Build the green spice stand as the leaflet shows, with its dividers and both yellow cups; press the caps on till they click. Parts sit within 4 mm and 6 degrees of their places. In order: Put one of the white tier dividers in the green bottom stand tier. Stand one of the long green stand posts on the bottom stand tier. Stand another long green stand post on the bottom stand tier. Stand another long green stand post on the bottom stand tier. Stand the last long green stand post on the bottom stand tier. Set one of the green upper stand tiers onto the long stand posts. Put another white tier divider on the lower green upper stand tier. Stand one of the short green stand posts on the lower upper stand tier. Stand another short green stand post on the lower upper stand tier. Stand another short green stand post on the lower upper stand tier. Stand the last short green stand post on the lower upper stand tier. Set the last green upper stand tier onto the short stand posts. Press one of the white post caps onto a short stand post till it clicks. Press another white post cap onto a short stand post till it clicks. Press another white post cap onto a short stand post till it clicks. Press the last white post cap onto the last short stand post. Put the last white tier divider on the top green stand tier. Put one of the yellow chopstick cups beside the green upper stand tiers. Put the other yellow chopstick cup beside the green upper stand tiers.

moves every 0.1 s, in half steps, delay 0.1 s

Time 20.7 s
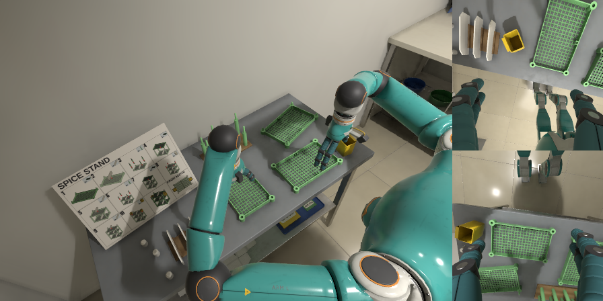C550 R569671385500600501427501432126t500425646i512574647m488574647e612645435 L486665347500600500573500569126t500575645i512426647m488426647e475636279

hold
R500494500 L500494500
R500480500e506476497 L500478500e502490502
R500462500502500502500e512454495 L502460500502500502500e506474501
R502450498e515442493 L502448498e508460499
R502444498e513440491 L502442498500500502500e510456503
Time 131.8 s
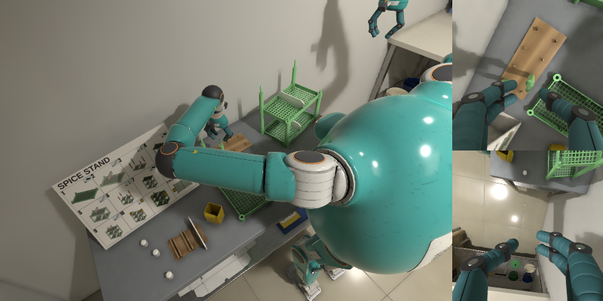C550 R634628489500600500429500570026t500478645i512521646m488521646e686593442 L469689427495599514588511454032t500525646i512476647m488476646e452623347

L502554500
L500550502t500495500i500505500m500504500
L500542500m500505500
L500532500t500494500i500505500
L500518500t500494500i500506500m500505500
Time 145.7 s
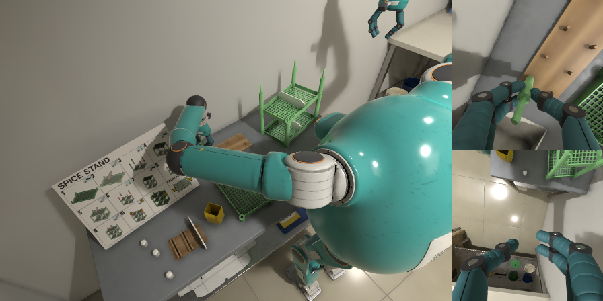C550 R633628489500600500429500570026t500478645i512521646m488521646e686593442 L449701432490599506588511454005t500511644i512488646m488489646e455628354

L528452499
L556450501
L583452502
L597456505500500500500
L599456505
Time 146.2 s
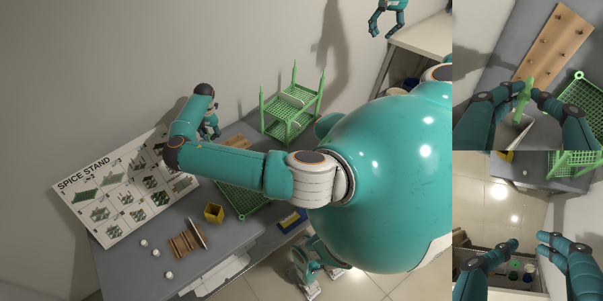C550 R633628489500600500429500570026t500478645i512521646m488521646e686593442 L463688432490599506588512454005t500511644i512488646m488489646e455623356

L597458503500500500500
L597456503
L597456503500502500500
L597456503e522474544
L597454503
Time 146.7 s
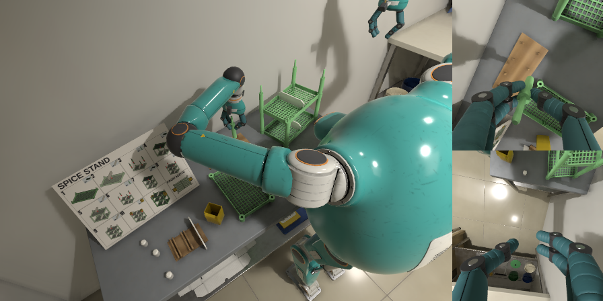C550 R633628489500600500429500570026t500478645i512521646m488521646e686593442 L488677433489599507588513453005t500511644i512488646m488489646e458619363

L597452505500502500500
L597452505
L595454505
L595456505502502500500
L595458507502502502500
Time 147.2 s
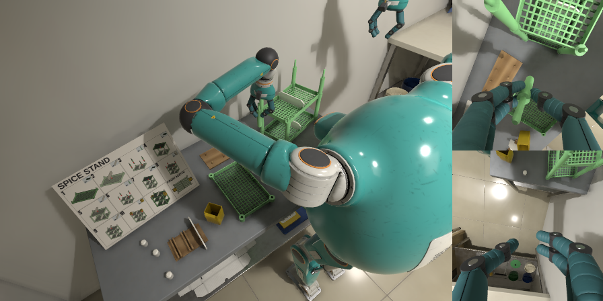C550 R633628489500600500429500570026t500478645i512521646m488521646e686593442 L517663434489599508587513452005t500511644i512488646m488489646e470610380

L595470507
L589484510
L563502508500502500500
L535512505
L514510501
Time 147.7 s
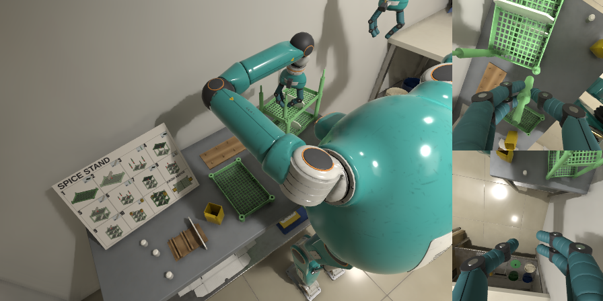C550 R634628489500600500429500570026t500478645i512521646m488521646e686593442 L538658436488599509586515451005t500511644i512488646m488489646e482607391

hold
hold
hold
L500502502
L503506506
L507508507
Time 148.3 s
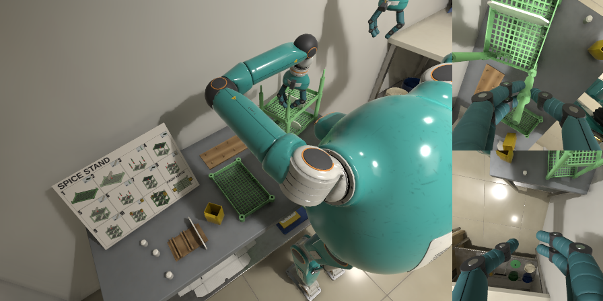C550 R633628489500600500429500570026t500478645i512521646m488521646e686593442 L540659436488599509586515451005t500511644i512488646m488489646e483608392

L507508505500500498500
L504508504
L502510502
L500510502
L500510500
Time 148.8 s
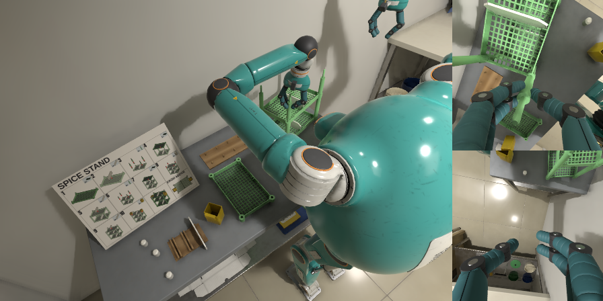C550 R633628489500600500429500570026t500478645i512521646m488521646e686593442 L541662437489599509586514451005t500511644i512488646m488489646e484610392

L500512500
L500512500
L500512500
L500510500
L500510500
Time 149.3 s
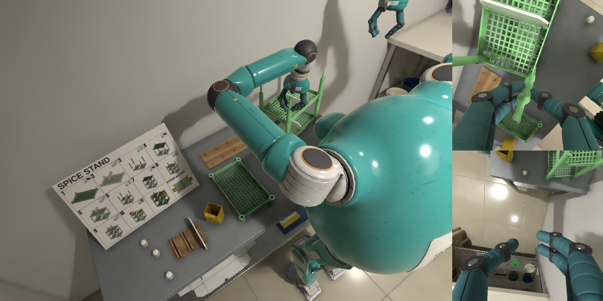C550 R633628489500600500429500570026t500478645i512521646m488521646e686593442 L541665437489599509586514451005t500511644i512488646m488489646e484611393

L500512500
L500510500
hold
hold
hold
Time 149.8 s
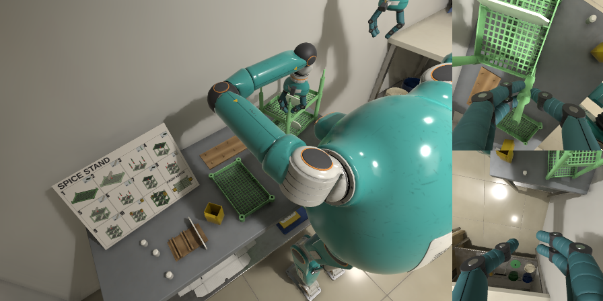C550 R634628489500600500429500570026t500478645i512521646m488521646e686593442 L541667437489599509586514451005t500511644i512488646m488489646e484612393

L500502502t500486493i500512495m500512495
L500500502t500501500i500501500m500501500
L500500500502500500500t500501500i500499500m500499500
hold
Lt500500499i500499500m500498500
Lt500502500i500498500m500497500
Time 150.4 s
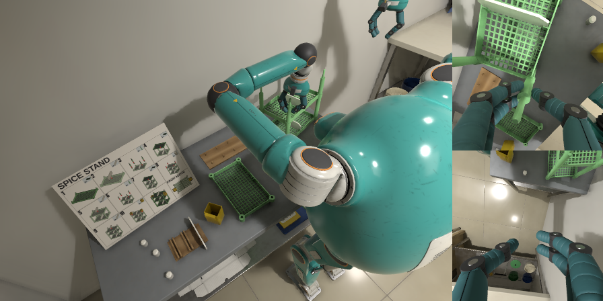C550 R633628489500600500429500570026t500478645i512521646m488521646e686593442 L541666437489599510586514451010t500514645i512486646m488487646e484612392

Lt500508500i500492500m500491500
Lt500510501i500491500m500491500
Lt500506501i500494500m500494500
Li500498500m500498500
hold
Li500501500
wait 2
L500486502
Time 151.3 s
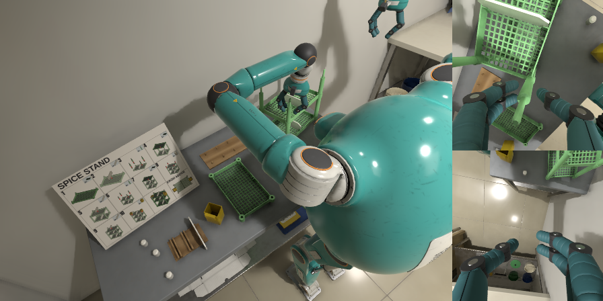C550 R634628489500600500429500570026t500478645i512521646m488521646e686593442 L541666437489599510586514451026t500522646i512479646m488478646e484612392

L500468502
L500446500
L495434494502498500500t500504500i500495500m500496500
L475458474502486498500t500513500i500487500m500488500
L455498450499474494500t500520500i500479500m500480500
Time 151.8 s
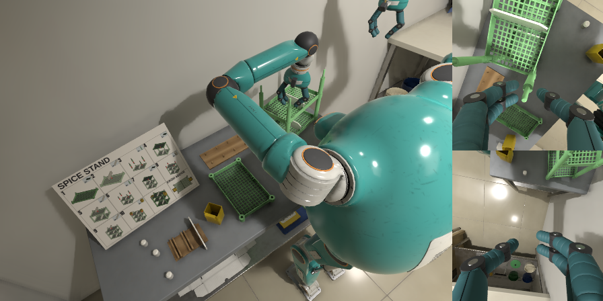C550 R634628489500600500429500570026t500478645i512521646m488521646e686593442 L540654437489599511587514453030t500524646i512477646m488477646e482605390

L442530435499468494500t500525500i500475500m500475500
L439546431499466494500t500527500i500473500m500473500
L442554433497464494500t500528499i500475500m500475500
L442558435497464494500t500526499i500474500m500479501
L442560437499464494500t500516499i500482499
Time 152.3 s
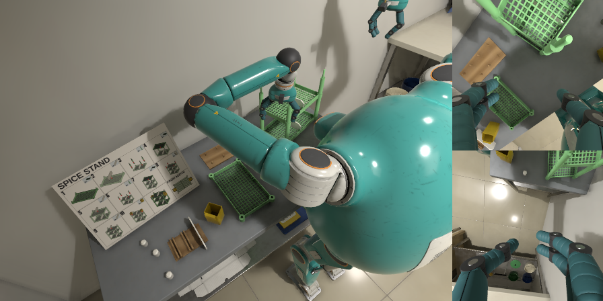C550 R633628489500600500429500570026t500478645i512521646m488521646e686593442 L525665419492599507598509483106t500563646i512440647m488440647e464614373

L442560439499464494500m500489499
L442560439497464494500t500502500
L440560441497464494500
L440560443497464494500
L438558444498464496500
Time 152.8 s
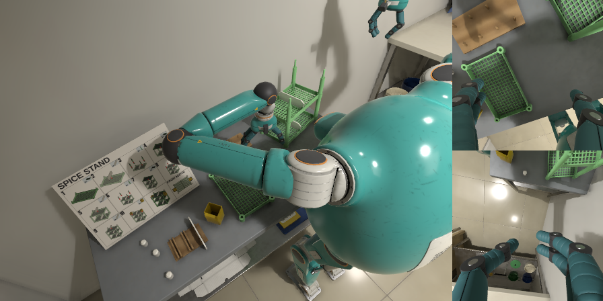C550 R634628489500600500429500570026t500478645i512521646m488521646e686593442 L508681402497600504598503517126t500575645i512426646m488426647e452622349

L437558446498464496500
L435558448498464496500
L435558454498468496500
L440556461498472496500
L460546478498480498500
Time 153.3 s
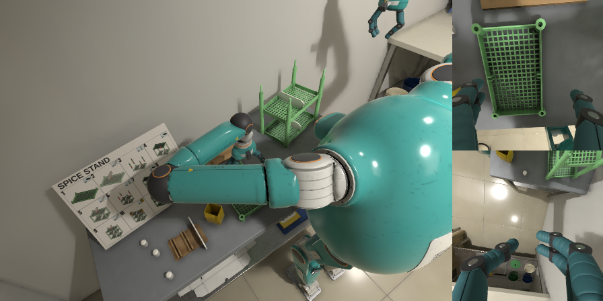C550 R633628489500600500429500570026t500478645i512521646m488521646e686593442 L492696389499600502589500546126t500575646i512426646m488426647e449625329

L481534490498490500500
L494518497
hold
hold
hold
Lt500502499i500498499m500498499
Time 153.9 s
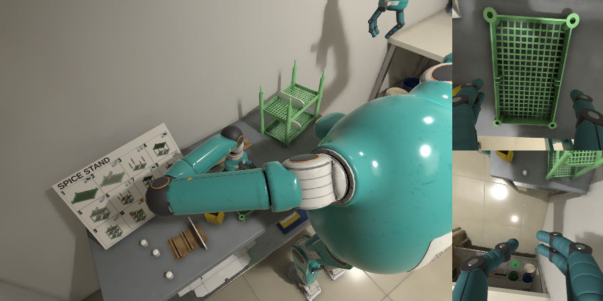C550 R634628489500600500429500570026t500478645i512521646m488521646e686593442 L487704386500600500584500554126t500575646i512426646m488426646e449626324

Lt500509495i500491496m500491496
Lt500518488i500481489m500481489
Lt500523483i500476485m500476485
Lt500519485i500480486m500480486
Lt500511490
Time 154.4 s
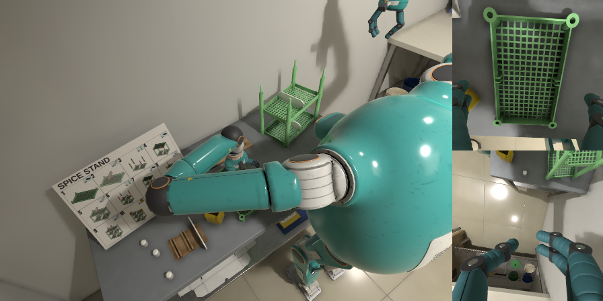C550 R633628489500600500429500570026t500478645i512521646m488521646e686593442 L487704386500600500584500554126t500598630i512403633m488403633e449626324

hold
hold
hold
L500510500t500492507i500509505m500509505e500498504
L500522500t500498502i500502501m500501501
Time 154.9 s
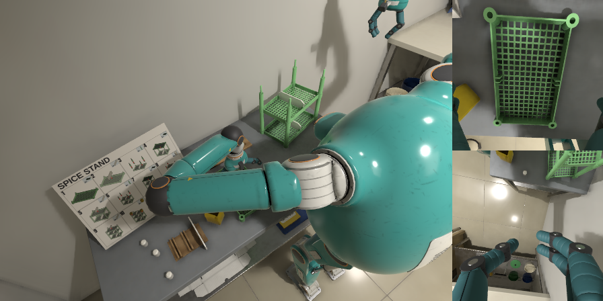C550 R633628489500600500429500570026t500478645i512521646m488521646e686593442 L487704386500600500584500554126t500601627i512400630m488400630e449626324

L500526502t500490507i500508505m500507505
L500532500t500495505i500506504m500505503
L500538500t500496504i500506503m500504502
L502544500t500497503i500504503m500503501
L500542500i500503502m500503502
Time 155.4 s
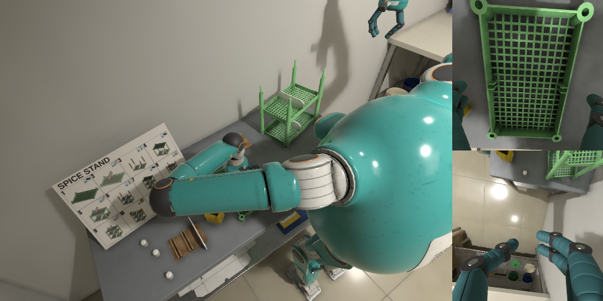C550 R633628489500600500429500570026t500478645i512521646m488521646e686593442 L487714386500600500584500554126t500593634i512409636m488407635e450632325

L498534500i500501501m500501500
L500518500500502500500t500488507i500509505m500507504
Lt500499501i500501501m500502502
L500500500500500500500i500499499m500501501
Lt500499501i500502502m500502502
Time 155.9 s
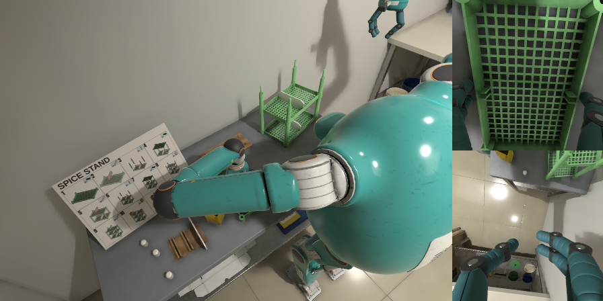C550 R633628489500600500429500570026t500478645i512521646m488521646e686593442 L487719386500600500585500553126t500587638i512414639m488411637e450635326

Lt500488508i500512508m500512508
Li500512508m500513508
Lt500488506i500513506m500513507
Lt500499500i500503501m500503501
Lt500488504i500512504m500509503
Lt500474508i500522507m500519506
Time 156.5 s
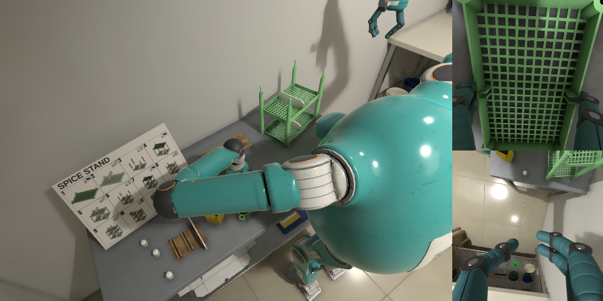C550 R634628489500600500429500570026t500478645i512521646m488521646e686593442 L487719386500600500585500553126t500579643i512422644m488422644e450635326

Lt500462509i500530508m500527508
hold
Li500530508m500527508
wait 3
L500486500
L502466504500502500500
L507436513502506500500
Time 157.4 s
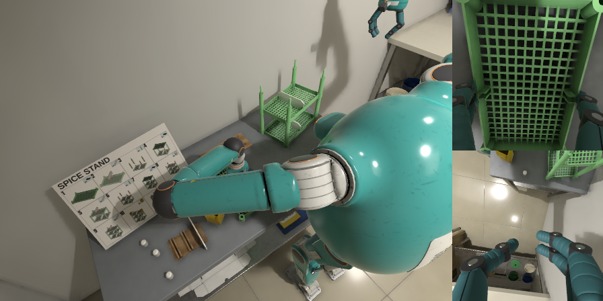C550 R633628489500600500429500570026t500478645i512521646m488521646e686593442 L487716386500600500585500553126t500578643i512422644m488422644e450634326

L512414521500510500500
L517402529500514500500
L521400534500516500500
L524402538498518500500e500456544
L526404542498520500500
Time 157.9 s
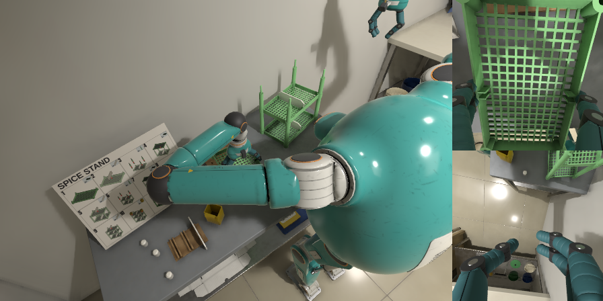C550 R633628489500600500429500570026t500478645i512521646m488521646e686593442 L492689394500600501591500541126t500578643i512422644m488422644e449621333

L528404546500524500500
L531410549500524498500
L535412553500526498500
L537414557500528500500
L540418563500528500500
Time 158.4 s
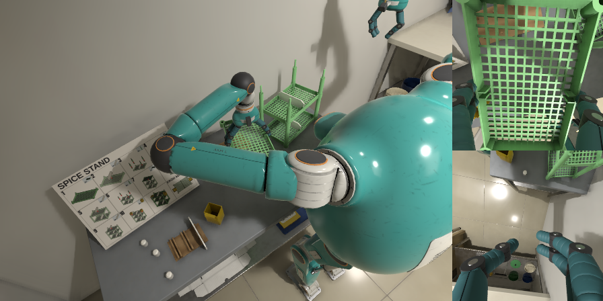C550 R633628489500600500429500570026t500478645i512521646m488521646e686593442 L501664408501600501598499518126t500578643i512422644m488422644e453612350

L542426564500530500500
L547432570500532500500
L551438572500534500500
L555446575500536500500e556454579
L558454579500536500500e563446572
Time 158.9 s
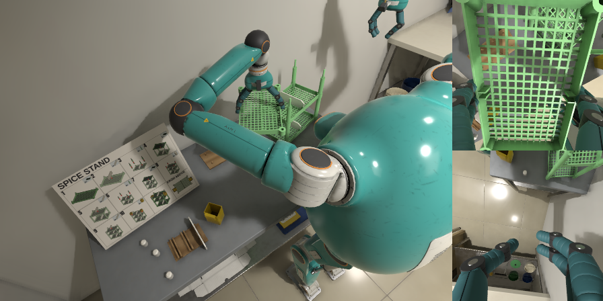C550 R633628489500600500429500570026t500478645i512521646m488521646e686593442 L513647425501600500600499490126t500578643i512422644m488422644e462606368

L560462583502536500500
L562470585502538500500
L564482584502538500500
L566490586502536500500
L566500586502536500500
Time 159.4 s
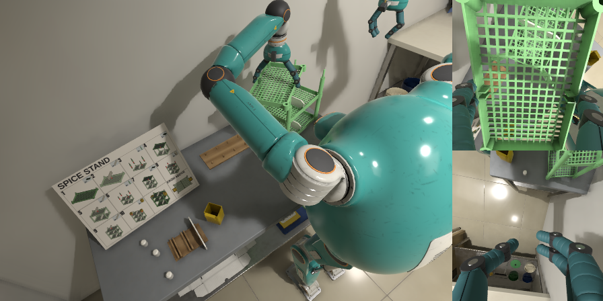C550 R633628489500600500429500570026t500478645i512521646m488521646e686593442 L530639448501600499590499456126t500578643i512422644m488422644e482598389

L566508584502536500500
L566518580502532500500
L559528571502528500500
L539530549504518500500
L519528526504510502500
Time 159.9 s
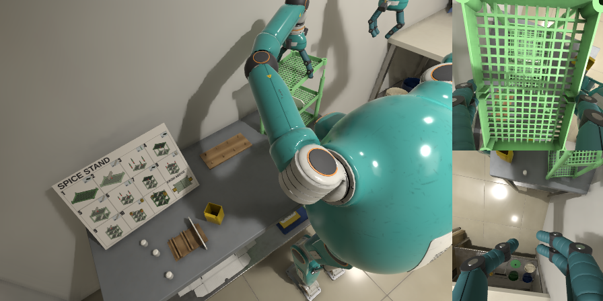C550 R634628489500600500429500570026t500478645i512521646m488521646e686593442 L548644469500600499572499431126t500578643i512422644m488422644e515599404

L505516510
L500506502i500531508m500526507
hold
hold
hold
L500504502
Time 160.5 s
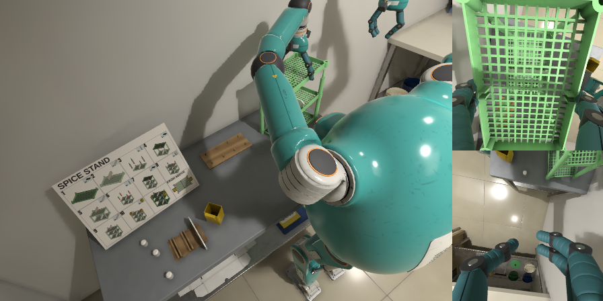C550 R634628489500600500429500570026t500478645i512521646m488521646e686593442 L549646471500600500571500429126t500578643i512422644m488422644e516600404

L500510502
L498512502498500500500
L498510502
L500510500
L500510500
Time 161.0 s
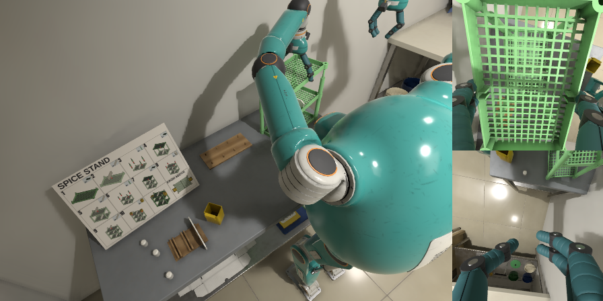C550 R634628489500600500429500570026t500478645i512521646m488521646e686593442 L548649471500600499571500430126t500578643i512422644m488422644e517602405

L500510500
L500512500
L500512500
L500510500
L500510500
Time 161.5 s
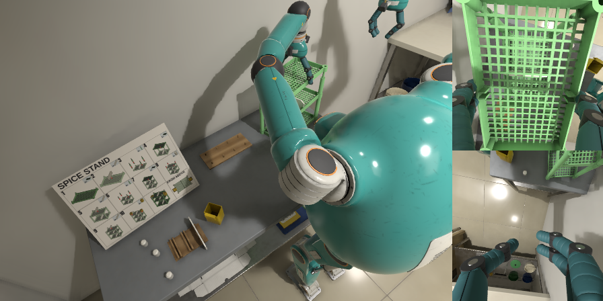C550 R633628489500600500429500570026t500478645i512521646m488521646e686593442 L549652471500600499571500429126t500578643i512422644m488422644e516604405

L500512500
L500512500
L500510500
L500510500
L500510500
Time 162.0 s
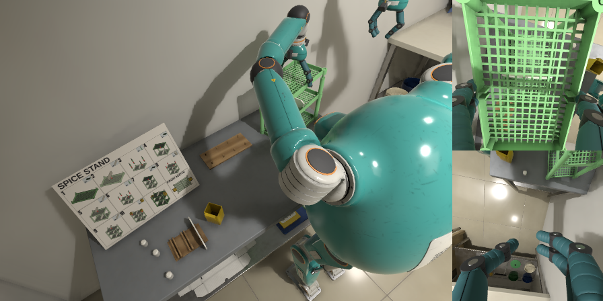C550 R633628489500600500429500570026t500478645i512521646m488521646e686593442 L548655471500600499571500429126t500578643i512422644m488422644e515605405

L500510500
L500510500
L500512500
L500512500
L500510500
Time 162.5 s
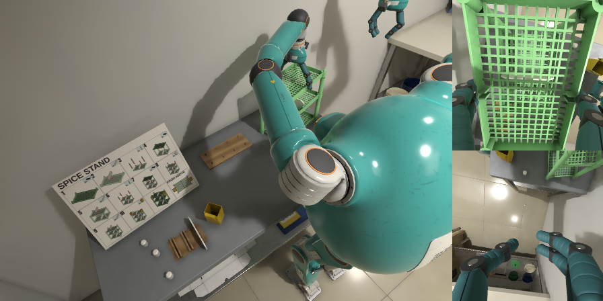C550 R633628489500600500429500570026t500478645i512521646m488521646e686593442 L548658471500600499571500429126t500578643i512422644m488422644e515607405

L500510500
hold
hold
hold
Lt500481506i500517506m500514505
L500500500t500498501i500502501m500501501
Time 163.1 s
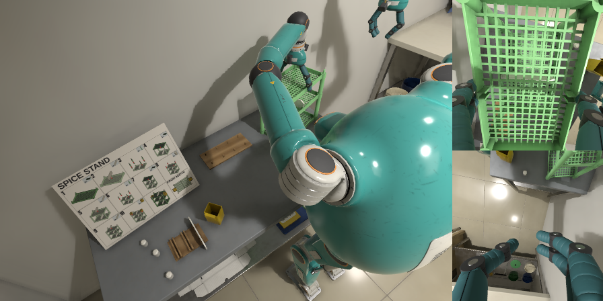C550 R633628489500600500429500570026t500478645i512521646m488521646e686593442 L548660471500600500571500429126t500580643i512421643m488420643e515608405

Lt500501500i500499499m500499499
hold
Lt500500501i500499499m500499499
Lt500501499i500498498m500498498
Lt500510493i500490494m500489493
Lt500510492i500490494
Lt500506495i500494496m500494496
Lt500500499i500501501m500501501
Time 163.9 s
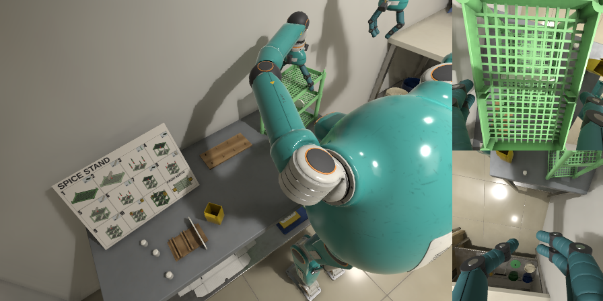C550 R633628489500600500429500570026t500478645i512521646m488521646e686593442 L548660471500600499571500429126t500590636i512411637m488411637e515608405

Lt500498501
Lt500498502
Lt500499501i500501500
hold
hold
R493512493500498500500t500495500i500505500m500505500 L500486500
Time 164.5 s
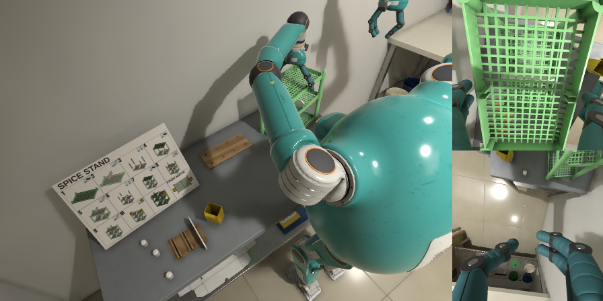C550 R634628489500600500429500570026t500478645i512521646m488521646e686593442 L548660471500600499571500429126t500588637i512414639m488413638e515608405

R486526483500496500500 L496468498500500498500
R477550472500492502500 L476454484
R471572465500490502500 L455448466500498500500
R464586459502488504500 L433458450500496500500
R462590457502484504500 L420472439500496500500
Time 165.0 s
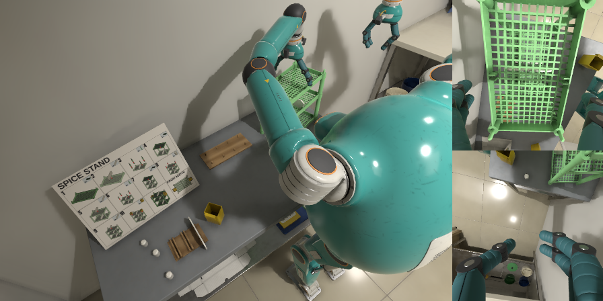C550 R628641483499600500424499565036t500473645i512526646m488526646e688594440 L542649466500600500571500430126t500588637i512413638m488413638e502602401

R462592455500482504500 L415482434498494500500
R462592457501482506500 L415486432498494500500
R460590458501480506500 L417494429498494500500
R458590456503480506500 L417498429498494500500
R456588456503480506500 L417500429498494500500
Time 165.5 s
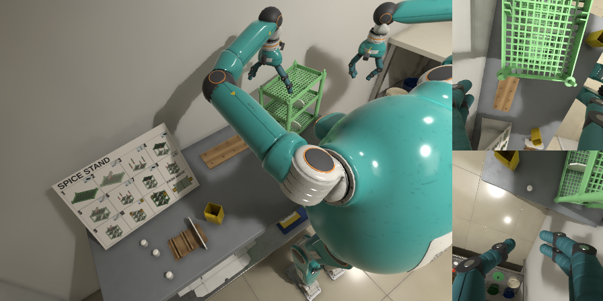C550 R617666471495600501414495551036t500473645i512526646m488526646e687599443 L519646448500600500575500434126t500588637i512413638m488413638e476602384

R456588456503478506500e475530532 L419502429498492500500
R454588456503478506500e467534537 L419506427498492500500
R454586458502480504500 L421508427500492500500
R458584462504484504500 L421506427500490500500
R467584465502486504500 L421516425498490498500
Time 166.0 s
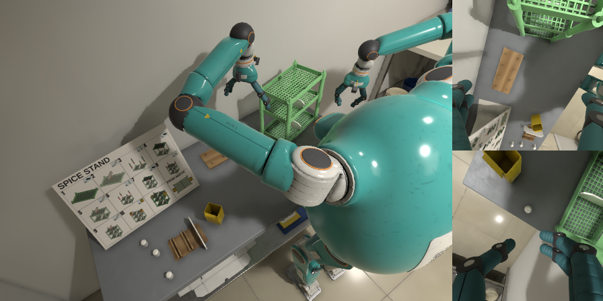C550 R604690460491600503406491533036t500473645i512526646m488526646e678610454 L496647428500600501580500440126t500588637i512413638m488413638e458603361

R478562480 L423512427498490500500
R491540493 L423512429500490500500
R498520498 L425514433500490500500
L430514438498490500500
R500500500500498500500 L448516457498492500500
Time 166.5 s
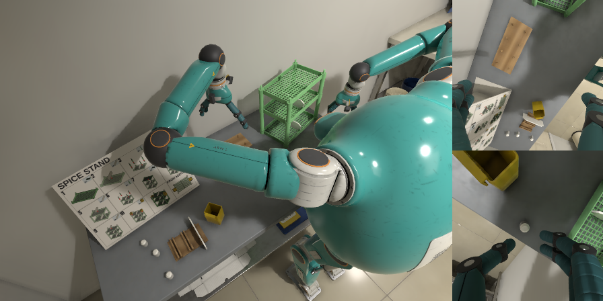C550 R600703456490599503405489529036t500473645i512526646m488526646e675617457 L475650409500600500585500448126t500588637i512413638m488413638e451605337

L470516477e497496466
L487510491
hold
hold
R500500500
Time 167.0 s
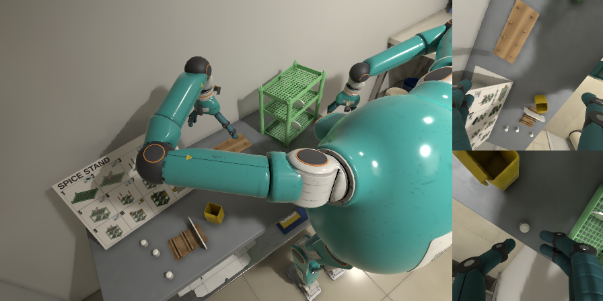C550 R600703456490599503405489528036t500473645i512526646m488526646e675617457 L469653404501600500587499450126t500588637i512413638m488413638e450604332

R500502500
R500514496
R501528492
R501546492
R499554492500502502500t500503500i500496500m500496500
R499548494t500511500i500488500m500488500
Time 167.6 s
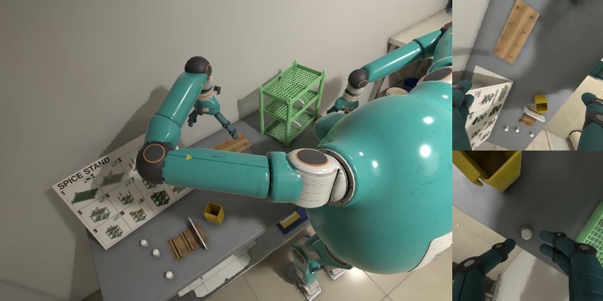C550 R600712455489599503405489529035t500473645i512525646m488526646e674623457 L469653404500600500587499450126t500588637i512413638m488413638e450604332

R500534498t500511500
R500518500t500511500i500488500m500488500
Rt500503499i500497499m500497499
R500500500t500512495i500490496m500491496
Rt500523488i500482491m500484492
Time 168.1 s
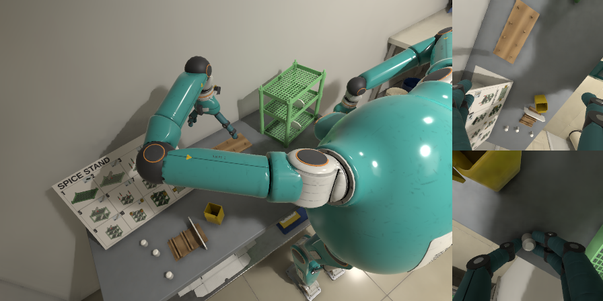C550 R600717454489599503405488529013t500484645i512515647m488514646e673626458 L469653404500600500587499450126t500588637i512413638m488413638e450604332

Rt500528484i500477489m500479490
Rt500521489i500481492m500485494
Rt500517492i500484493m500488495
hold
Ri500483493
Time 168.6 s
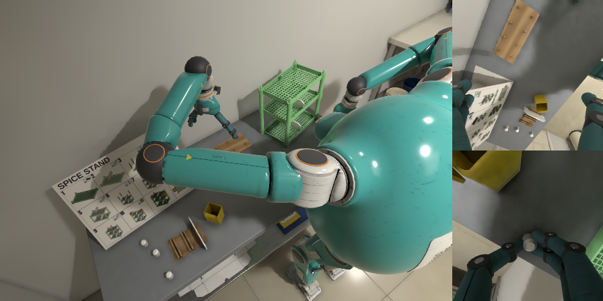C550 R600717454489599503405488529008t500487644i512513646m488511645e673626458 L469653404500600500587499450126t500588637i512413638m488413638e450604332

hold
R500498500
R500486502
R503472506
R510448519
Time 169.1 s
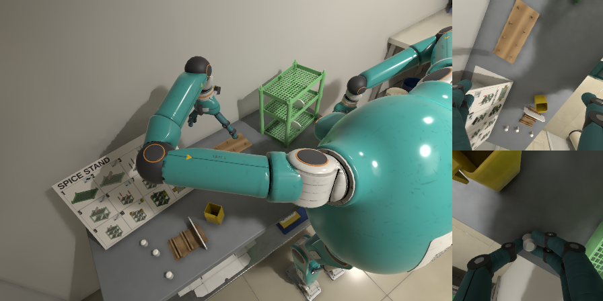C550 R600714455489599503405488529008t500487644i512513646m488511645e674624457 L469653404500600500587499450126t500588637i512413638m488413638e450604332

R517430533
R520418544
R521416552
R519416556
R516416559
